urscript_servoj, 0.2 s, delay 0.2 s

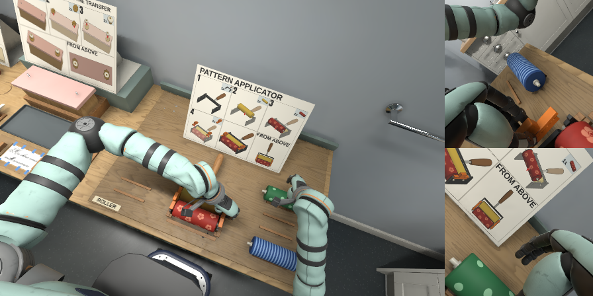R joints 38 34 -4 112 72 -122 65, 537 -257 125, 0 1 -100, 100 6 0, 62, tips 13 2 105, 18 77 106, 4 77 105. L joints 89 33 -77 107 96 -57 21, 387 -95 111, 0 0 -100, -5 100 0, 7, tips 13 -27 105, 18 -47 105, 3 -46 106. Torso joints 231. Base. Camera 225 -77 793, 48 11 -87, 39 -91 11
servoj([0.6643, 0.5986, -0.0746, 1.9553, 1.2648, -2.1234, 1.1275]) # right
rq_move(58) # right
set_thumb([0.013, 0.002, 0.105]) # right
set_index([0.018, 0.077, 0.106]) # right
set_middle([0.004, 0.077, 0.105]) # right
servoj([1.5516, 0.5803, -1.3508, 1.8664, 1.6670, -0.9865, 0.3671]) # left
rq_move(233) # left
set_thumb([0.013, -0.027, 0.105]) # left
set_index([0.018, -0.047, 0.105]) # left
set_middle([0.003, -0.046, 0.106]) # left
set_torso([0.231])
set_base([0.000, 0.000, 0.0000])

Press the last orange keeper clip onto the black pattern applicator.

rq_move(59) # right
set_index([0.018, 0.077, 0.105]) # right
servoj([1.4957, 0.5790, -1.3449, 1.8460, 1.6775, -0.9554, 0.2429]) # left
rq_move(255) # left
set_thumb([0.014, -0.039, 0.101]) # left
set_index([0.017, -0.039, 0.103]) # left
set_middle([0.003, -0.041, 0.103]) # left
